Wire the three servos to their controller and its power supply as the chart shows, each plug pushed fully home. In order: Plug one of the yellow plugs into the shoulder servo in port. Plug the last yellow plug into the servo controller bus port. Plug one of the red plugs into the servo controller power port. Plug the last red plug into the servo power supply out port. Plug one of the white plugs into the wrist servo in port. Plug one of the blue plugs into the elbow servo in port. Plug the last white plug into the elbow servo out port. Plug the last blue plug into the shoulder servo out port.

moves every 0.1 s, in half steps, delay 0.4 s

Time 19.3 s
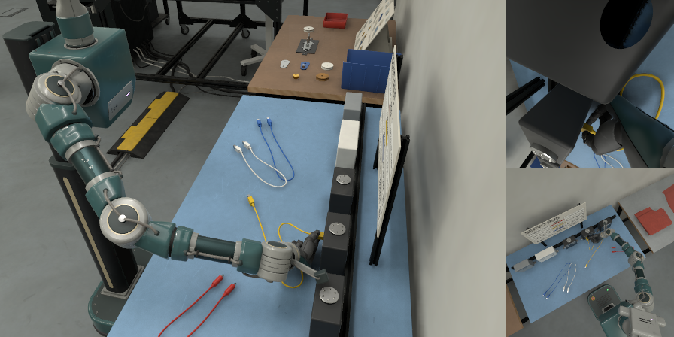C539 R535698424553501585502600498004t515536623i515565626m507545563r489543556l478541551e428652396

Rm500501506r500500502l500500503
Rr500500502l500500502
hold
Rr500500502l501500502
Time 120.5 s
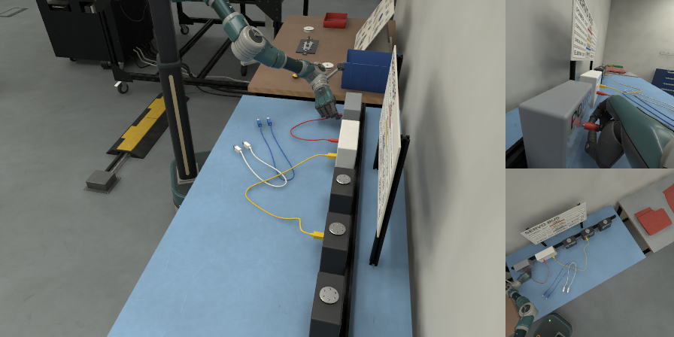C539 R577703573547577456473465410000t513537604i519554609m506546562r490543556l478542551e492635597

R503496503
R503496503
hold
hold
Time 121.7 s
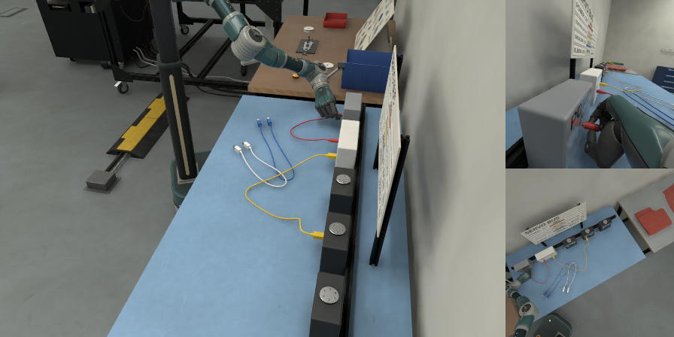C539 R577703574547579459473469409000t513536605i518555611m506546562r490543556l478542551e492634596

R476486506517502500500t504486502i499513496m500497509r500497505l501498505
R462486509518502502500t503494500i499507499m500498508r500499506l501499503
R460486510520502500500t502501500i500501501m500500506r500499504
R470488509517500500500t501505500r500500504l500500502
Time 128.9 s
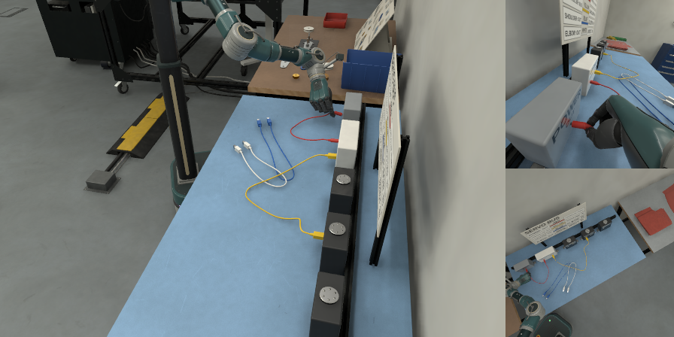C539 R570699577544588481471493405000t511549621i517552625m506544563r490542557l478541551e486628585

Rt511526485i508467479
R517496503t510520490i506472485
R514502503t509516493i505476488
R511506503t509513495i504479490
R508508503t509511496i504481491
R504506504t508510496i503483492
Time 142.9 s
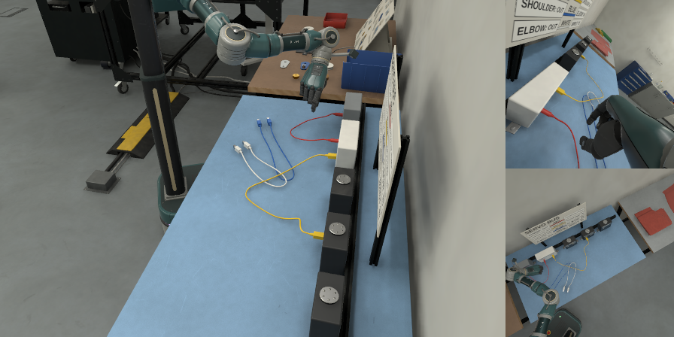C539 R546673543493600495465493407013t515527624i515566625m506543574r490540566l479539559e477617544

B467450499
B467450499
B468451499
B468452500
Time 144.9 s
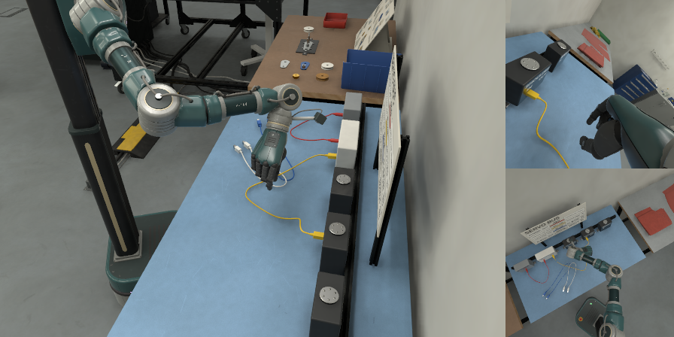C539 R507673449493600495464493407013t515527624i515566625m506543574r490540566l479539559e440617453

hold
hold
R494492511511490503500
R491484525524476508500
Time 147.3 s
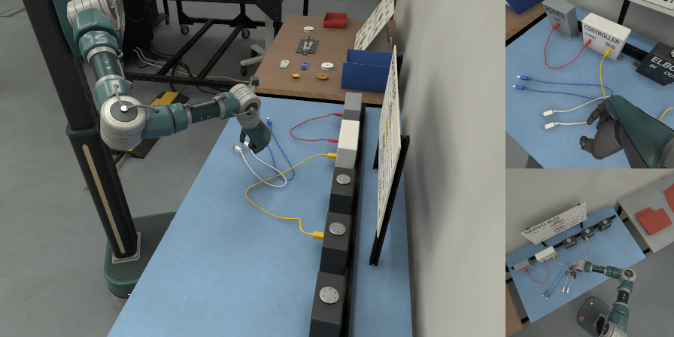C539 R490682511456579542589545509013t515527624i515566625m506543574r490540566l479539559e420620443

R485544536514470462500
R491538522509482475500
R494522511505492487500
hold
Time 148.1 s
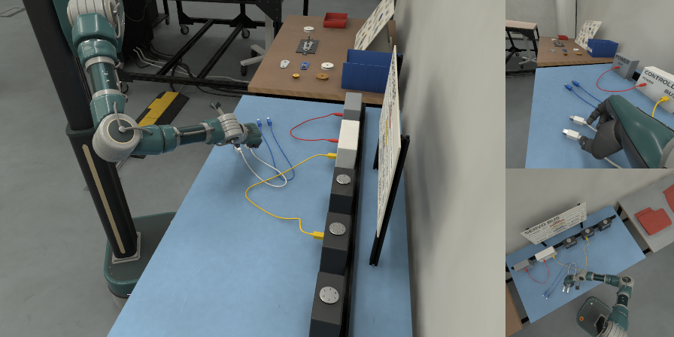C539 R485696530477587543582494556013t515527624i515566625m506543574r490540566l479539559e413633449

R484528529499498499500
R487530521
R491530511
R494528506
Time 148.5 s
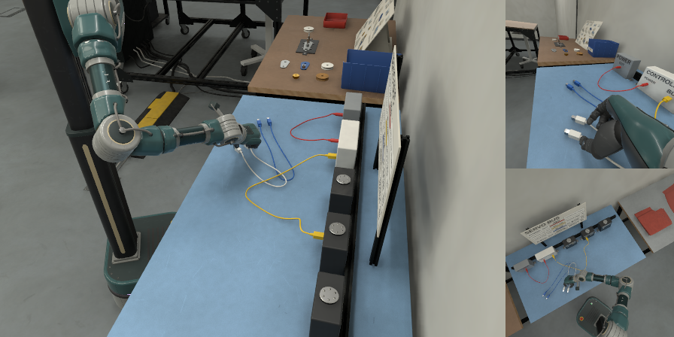C539 R483698532477587544582494556013t515527624i515566625m506543574r490540566l479539559e412635451

R497526503
R497522503
R497512503
hold
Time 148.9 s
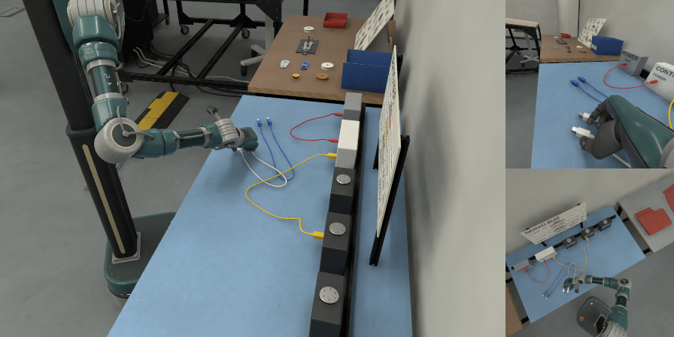C539 R482705535477587543582494557013t515527624i515566625m506543574r490540566l479539559e412638454

hold
R494506503t498501500i500498500
R493502501t498504500i500496500
R494500503i500496500
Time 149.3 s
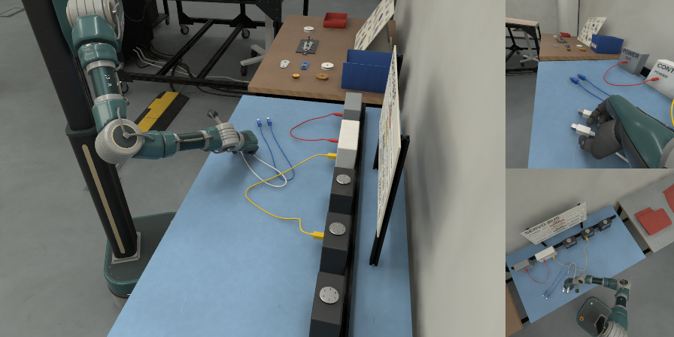C539 R482707535477587543582494557012t517528624i515566625m506543574r490540566l479539559e412639455

Rt498503500i500496500
Rt498504500i500496500
Ri500496500
Rt499504500i501495500
Rt499504500i501495500
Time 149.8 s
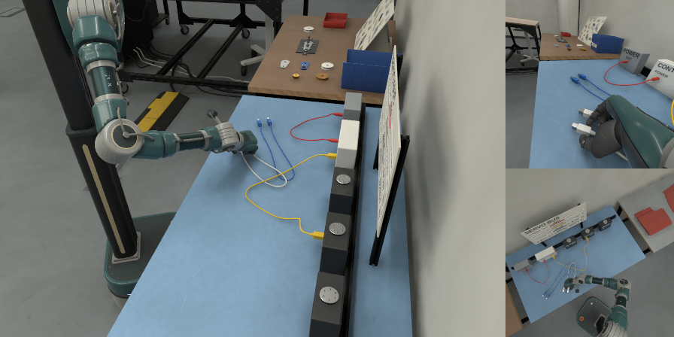C539 R482706535477587543582494557008t517530624i515563625m506543574r490540566l479539559e412639454

Rt499503500i500499500
Rt499509497i501491497m500500499r500500499
R499496501t501519493i503482492m500500497r500500497l500500498
R499490501t502525489i505476488l501500497
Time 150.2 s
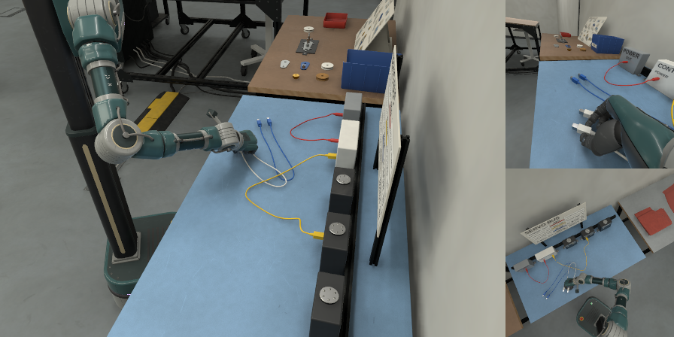C539 R482706535477587543582494557004t516532625i516559626m506543574r490540566l479539559e412639454

R499478501t502521492i504480491m500500497r500500497
R497468500t500513495i502488495m500500497r500500497l501501498
R500456497t500510497i502491497m500500497r500500497l501501498
R503450494m500500497r500500497l500500498
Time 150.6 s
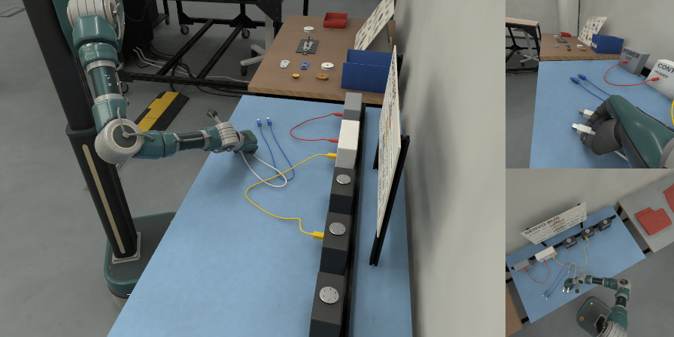C539 R482706535477587543582494557000t516535624i516557625m506544572r490540564l479539557e412639454

R504452493m500500497r500500497l500500498
R504458493i501490496m500500497l500500498
R502474496
Rt501511497m500500497r500501498l500501498
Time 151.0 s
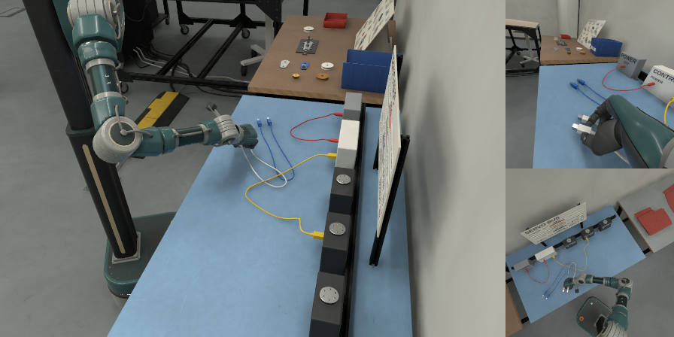C539 R482697534477587543582494557002t516534624i517557625m506544568r490540560l479540555e412634451

hold
hold
Rt502511497m500501499r499502499l500501499
hold
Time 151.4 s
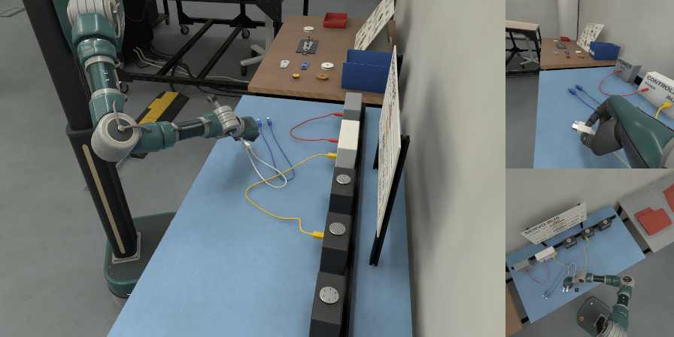C539 R483692533477587543582494557002t516534624i516557625m506544565r490540558l479540552e413632448

R500500503
hold
hold
hold
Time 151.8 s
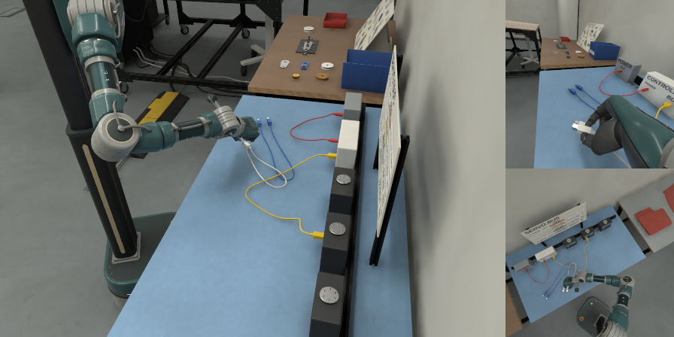C539 R483692533477587543582494557002t516534624i516557625m507545563r490542556l478542551e413632448

R495476515
R492452530
R491438539
R490434542
R490430545
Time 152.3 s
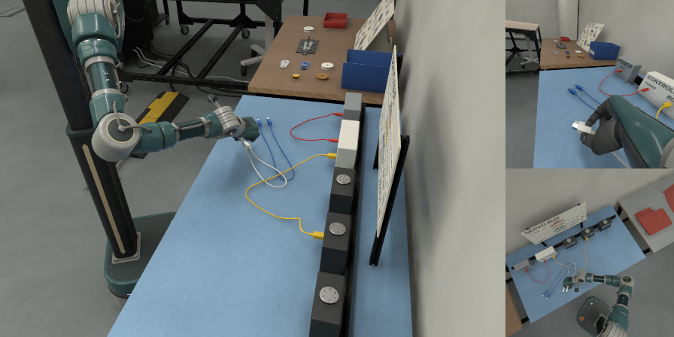C539 R483692533477587543582494557002t516534624i516557625m507545563r490542556l478542551e413632448

R490428545t501513496i502488496r500501500
R492428546t501512496i502489496
R490430545t501515495i502486495
R490430545t502512496i502488496m500500499
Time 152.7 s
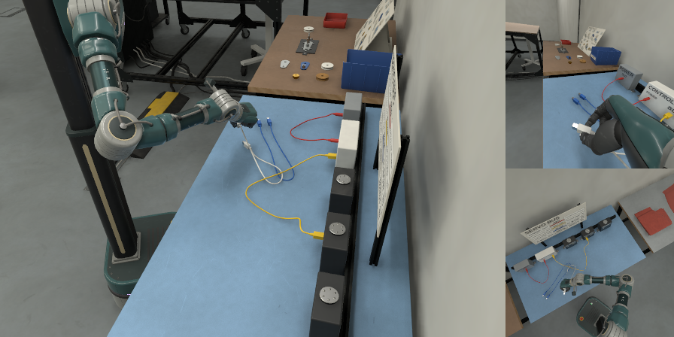C539 R482680540477587543582494557002t516534624i516557625m507545563r490542556l478542551e415630448

R492432544t501510497i501490497
R492444535t501513496i502487496
R492458527t501511496i502489496r500500499
R495476515i502490496
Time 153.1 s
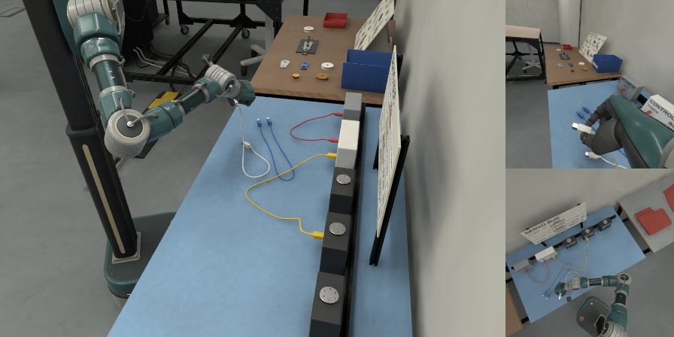C539 R480663550477587543582494557002t516535624i516557625m507545563r490543556l478542551e422631452

hold
hold
Rt501510497
hold
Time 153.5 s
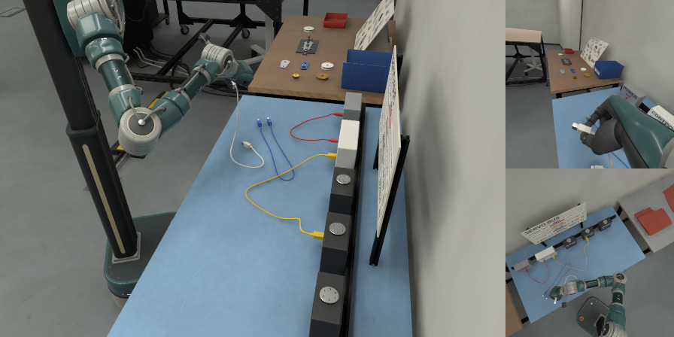C539 R479653557477587543582494557002t517534624i516557625m507545562r490543556l478542551e426632455

R497502503
R497512503e500510497
R497528503e500526497
R499540501e499538499
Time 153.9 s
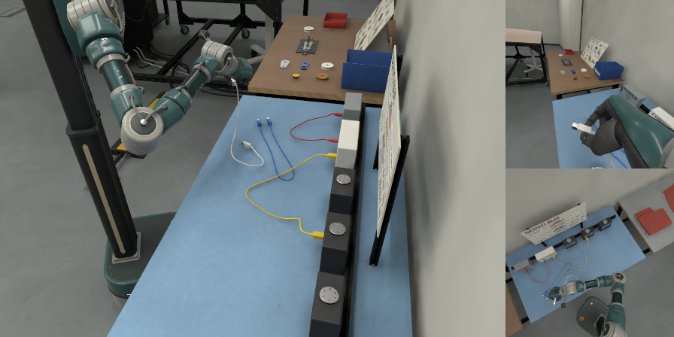C539 R479652557477587543582494557002t517535624i516558625m507545562r490543555l478542551e427632455

R499550501e496542498
R497548503e496542498
R496542501e499540499
R496540501e500540497
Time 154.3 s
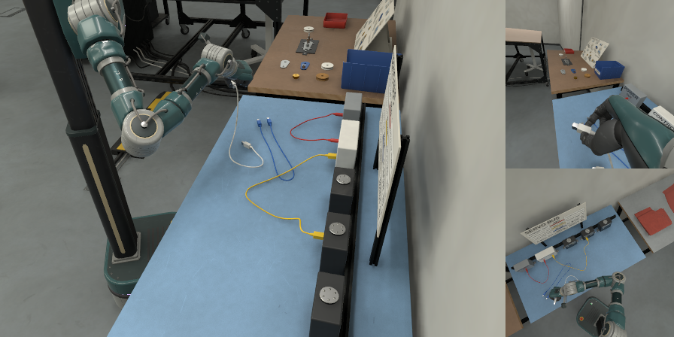C539 R479656557477587543582494557002t517534624i516557625m507545562r490543555l478542551e427637455

R499544501e499542499
R499540501e500540500
R497538503e499540499
R497540503e500540497
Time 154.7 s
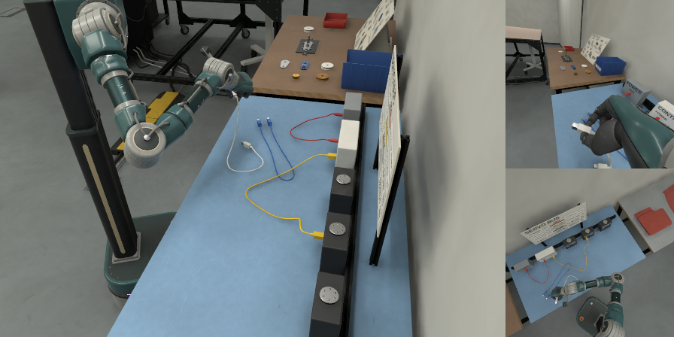C539 R479666557477587543582494557002t517534624i516557625m507545562r490543555l478542551e426647455

R499534501e503540497
R499520501e504528499
hold
hold
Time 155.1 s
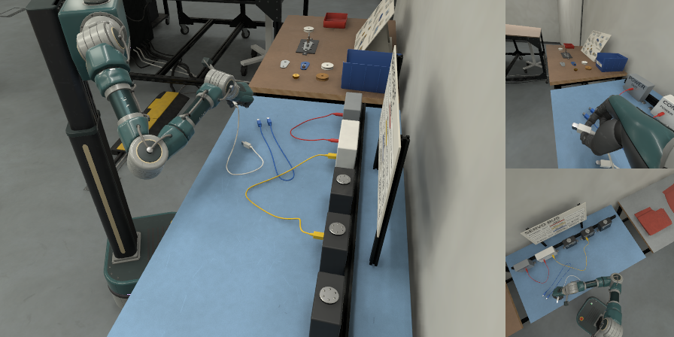C539 R479676557477587543582493557002t517534624i516557625m507545562r490543555l478542551e427656455

hold
hold
hold
B500497497
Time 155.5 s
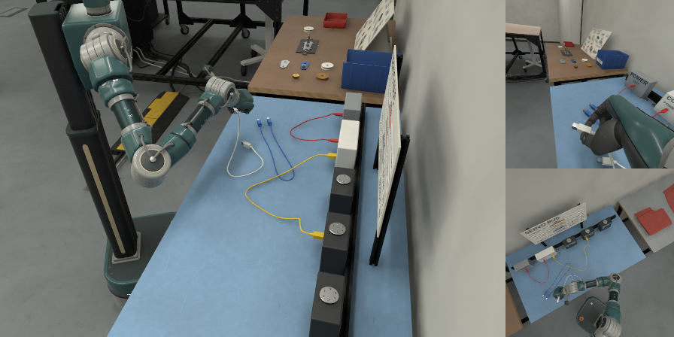C539 R479679557477587543582494557002t517534624i516557625m507545562r490543555l478542551e427660455

B501490492
B501482484
R499500496 B501474478
B501468472
B501462467
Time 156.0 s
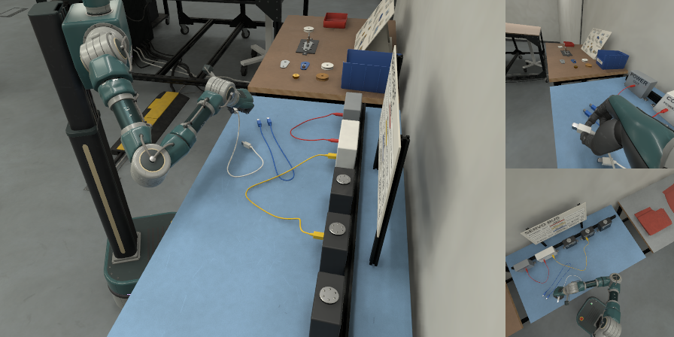C539 R479679556477587543582494557002t517534624i516557625m507545562r490543555l478542551e427659453

B501457462
B501453459
B501451457
B500450456
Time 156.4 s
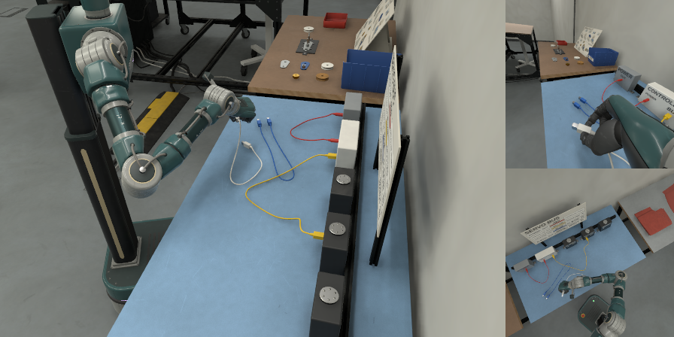C539 R482679537480587545586494551002t517534624i516557625m507545562r490543555l478542551e421659436

B500449455
B500450455
B501452457
B501455461
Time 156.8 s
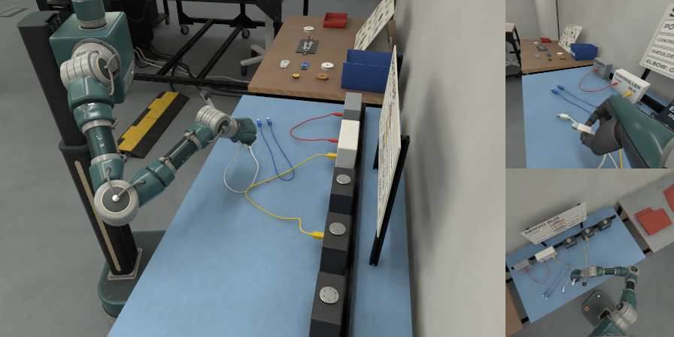C539 R483679508485587546591494541002t517534624i516557625m507545562r490543555l478542551e413659416

B501459464
B501464469
B501470474
B501477480
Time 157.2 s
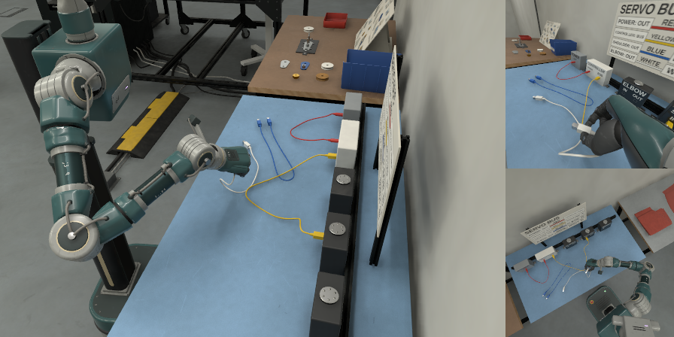C539 R479679468492587548596493528002t517534624i516557625m507545562r490543555l478542551e395659386

B501485486
B500493493
hold
hold
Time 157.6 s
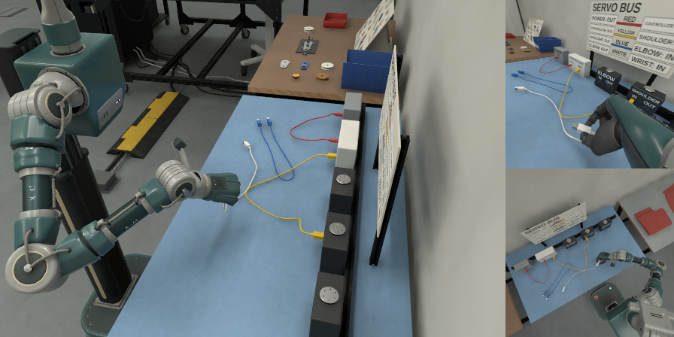C539 R474679444496587549598493519002t517534624i516557625m507545562r490543555l478542551e384660371

hold
hold
R499498499501502501500
R502490493508508506500
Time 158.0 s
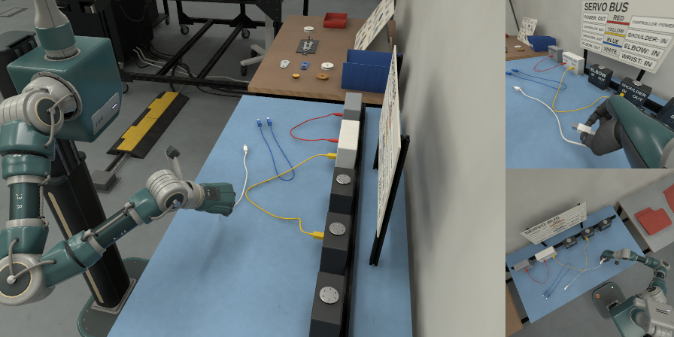C539 R473679440497587549598494517002t517534624i516557625m507545562r490543555l478542551e383660369

R509484483517518515500
R515488466526530522500
R520496454533538529500
R521504447537540533500
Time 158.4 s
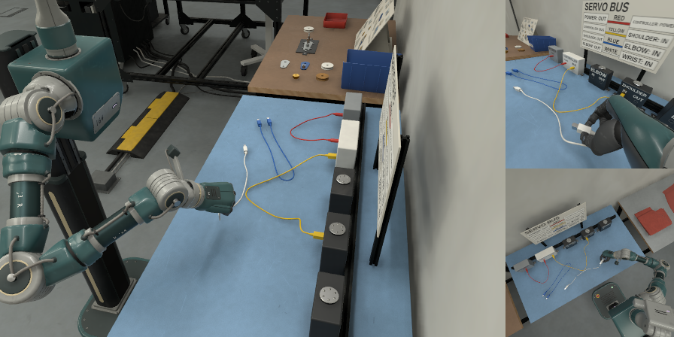C539 R473679439497587550599494516002t517534624i516557625m507545562r490543555l478542551e382659369

R525508445537542533500
R527514441536542532500
R527516441536542532500
R528518440537542533500
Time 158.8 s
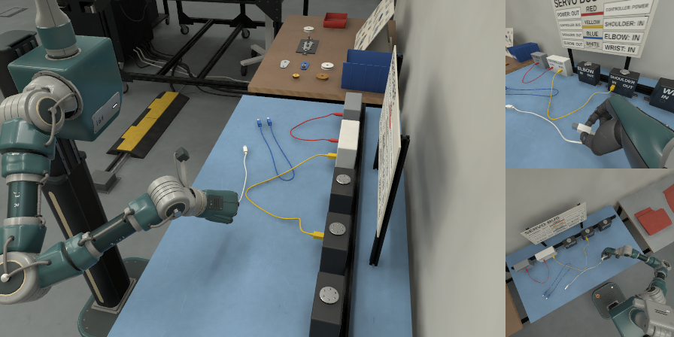C539 R477677432496574568599512493002t517534624i516557625m507545562r490543555l478542551e380659368

R528520440537542533500
R530522441536542532500t502510497
R530524441536542532500
R530524441537542533500
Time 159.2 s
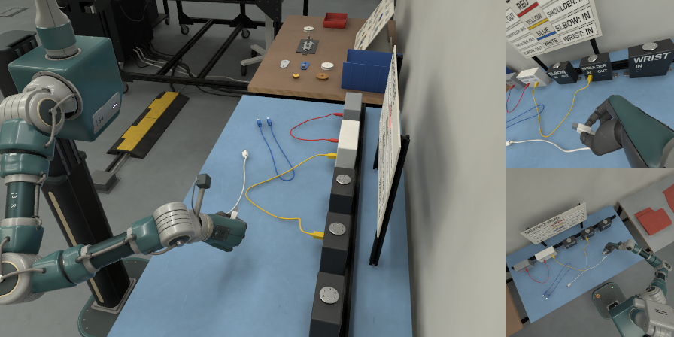C539 R483679419504552585587540471002t517534624i516557625m507545562r490543555l478542551e379660369

R533526441537542533500t501512496i501489496
R534528443536542535500t501510497i501490497
R535528444536542535500t501512496i501489496
R537530446536542535500t501514495i502486495
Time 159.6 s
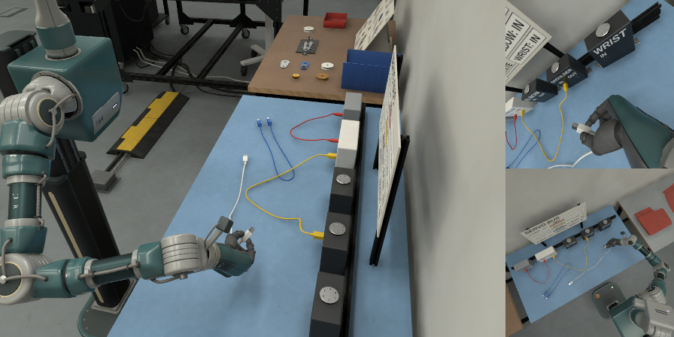C539 R491684406522530593562569463002t517534624i516557625m507545562r490543555l478542551e381661371

R539532449536540535500t502517494i503484494
R541534453533538532500t502519493i504481492
R542532460530536529500t502521492i504479491
R539528471524528522500t502523491i503476489
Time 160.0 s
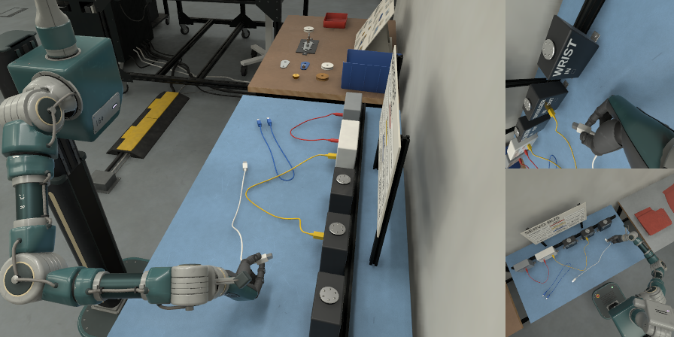C539 R500689393546513588530591471002t518535624i516557625m507545562r490543555l478542551e388663373

R532522484514516514500
R516512493504508507500t502520492i503480491
Rt501513496i502488496
Rt501510497i498489496
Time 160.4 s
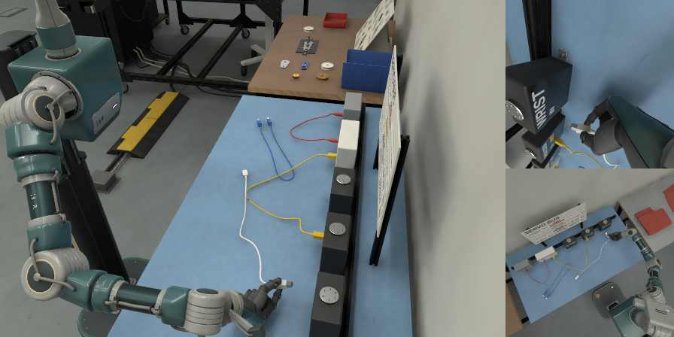C539 R508696384564506577505599488001t518535624i519557625m507545562r490543555l478542551e396664375

R497498503500500500500t505509497i492489495
Ri498488495
R500498503i501490496
hold
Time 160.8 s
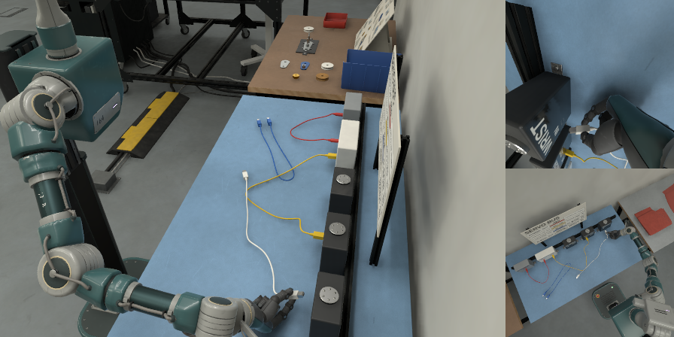C539 R513699381569506572497600494000t515536624i522557626m507545562r490543555l478542551e401663377

hold
Rt499510497i501491497
Rt499509497i501492497
Rt499508498i501493498
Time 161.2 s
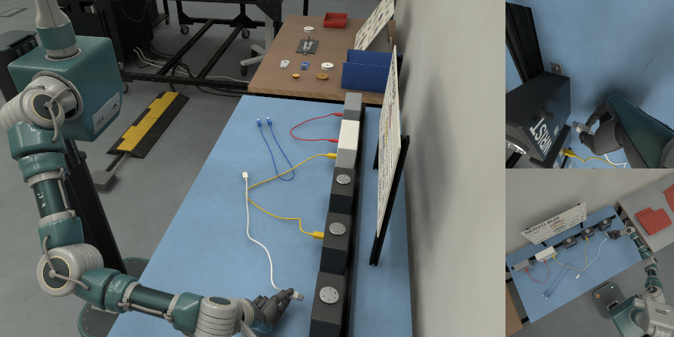C539 R513699381569506572497600495002t519534624i516557625m507545562r490543555l478542551e401663377

hold
Rt500507498
hold
Rm500500501
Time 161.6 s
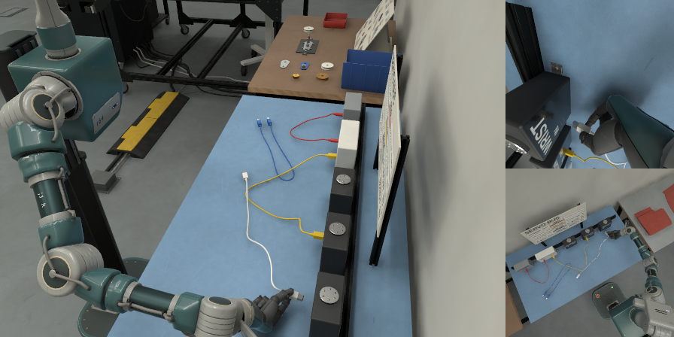C539 R513699381569506572497600495002t519534624i516557625m507545562r490543555l478542551e401663377

hold
Rt500506498i501493498r500500501
R504500502497498497500t499506498l500500501
R508500500497498494500
R510500502495498491500
R508500500493496490500
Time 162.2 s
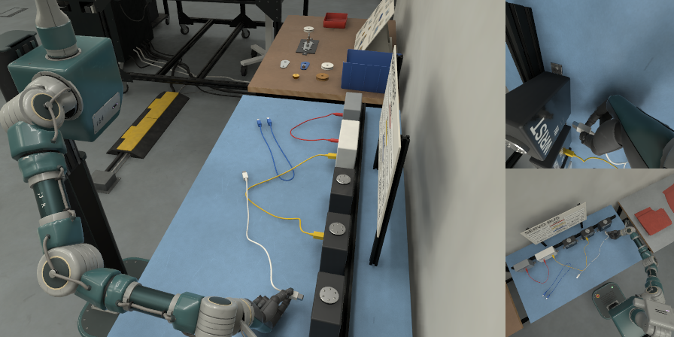C539 R513699381569506572497600495002t518534624i516558625m507545563r490543556l478542551e401663377

R508500500495496489500
R508500500495496489500
R508500500
R510498499497498497500
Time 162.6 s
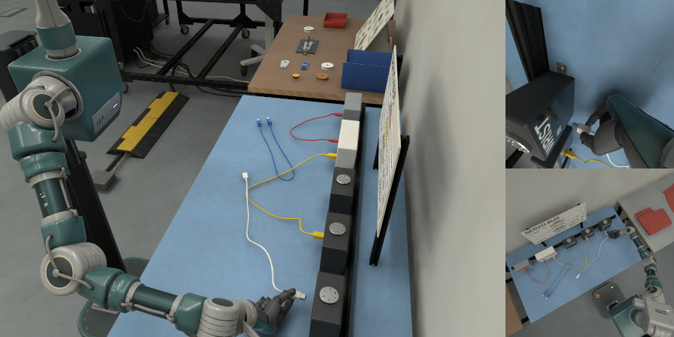C539 R515699381568505573502600491002t517534624i516558625m507545563r490543557l478542551e403664378

hold
R500500503499500499500
hold
hold
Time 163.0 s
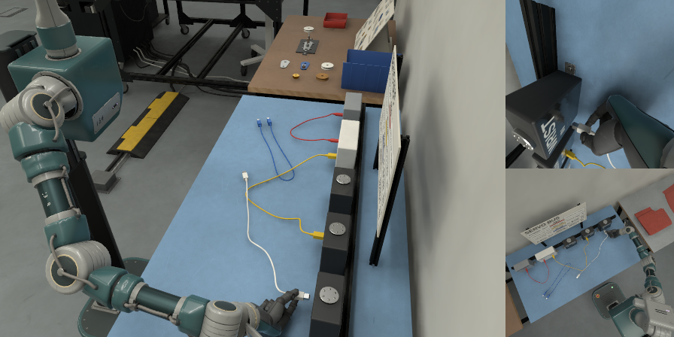C539 R517699380567503575509599489002t517534624i516558625m507545563r490543557l478542551e405664379

hold
hold
R499496501500500503500
R499496501503500506500
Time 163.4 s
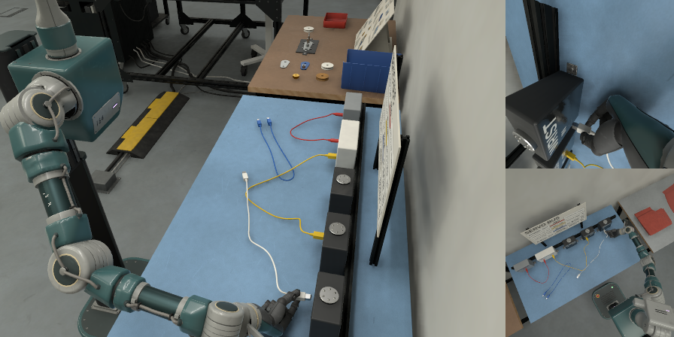C539 R518700380566503575509599488002t517534624i516558625m507545563r490543557l478542551e406664379

R497496503503502509500
R498498504503502511500
R500496503503500509500
R501496501501500504500
R501498501500500503500
hold
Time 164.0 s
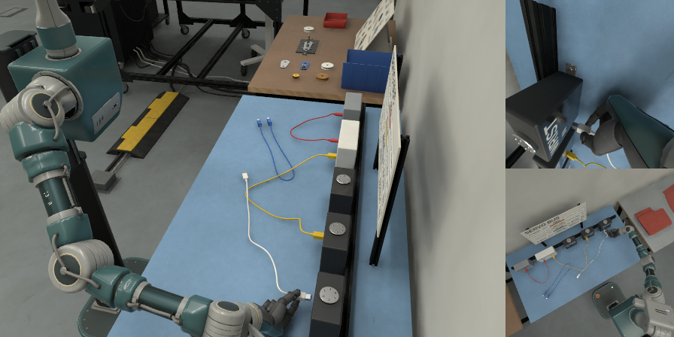C539 R518700380567505574504599489002t517534624i516558625m507545563r490543557l478542551e407663379

hold
hold
hold
hold
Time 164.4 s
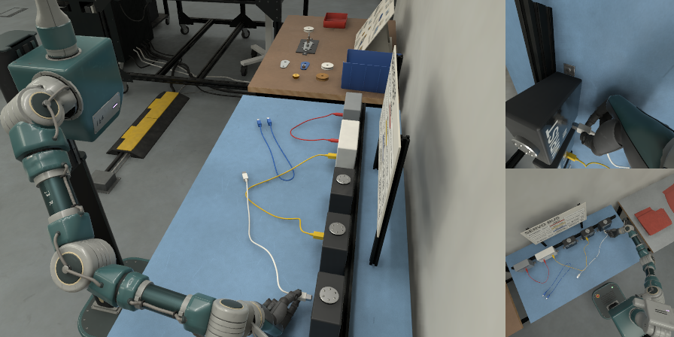C539 R518699380567507574501600490002t517534624i516558625m507545563r490543557l478542551e408662379

R497496503
hold
R497498503
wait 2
R503498503
R504498502
